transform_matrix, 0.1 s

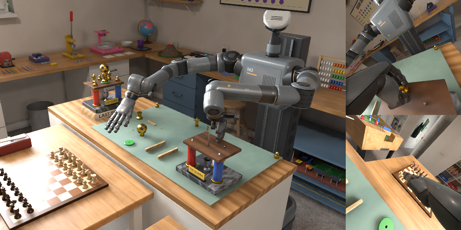R 735 -319 121, 0 0 -100, 97 25 0, 29, tips 59 103 74, 33 143 96, 6 153 101, -22 144 97. L 562 103 176, -2 -2 -100, 88 48 -3, 19, tips 18 -27 123, 25 -63 125, 6 -62 125, -14 -42 56. Base. Camera 1521 831 799, -63 -66 -40, -73 68 2
right matrix: -0.254 0.967 0.000 0.735 0.967 0.254 -0.001 -0.319 -0.001 0.000 -1.000 0.121; gripper: 0.029; thumb: 0.059 0.103 0.074; index: 0.033 0.143 0.096; middle: 0.006 0.153 0.101; ring: -0.022 0.144 0.097
left matrix: -0.483 0.875 -0.023 0.562 0.876 0.482 -0.018 0.103 -0.004 -0.029 -1.000 0.176; gripper: 0.019; thumb: 0.018 -0.027 0.123; index: 0.025 -0.063 0.125; middle: 0.006 -0.062 0.125; ring: -0.014 -0.042 0.056
base: 0.000 0.000 0.000

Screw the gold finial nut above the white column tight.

right matrix: -0.254 0.967 -0.001 0.735 0.967 0.254 -0.001 -0.319 -0.001 -0.001 -1.000 0.121; gripper: 0.028; thumb: 0.058 0.103 0.074; index: 0.033 0.143 0.097
left matrix: -0.482 0.876 -0.023 0.563 0.876 0.482 -0.013 0.102 0.000 -0.026 -1.000 0.176; gripper: 0.021; thumb: 0.018 -0.026 0.123; index: 0.025 -0.064 0.125; middle: 0.006 -0.063 0.125; ring: -0.013 -0.042 0.056
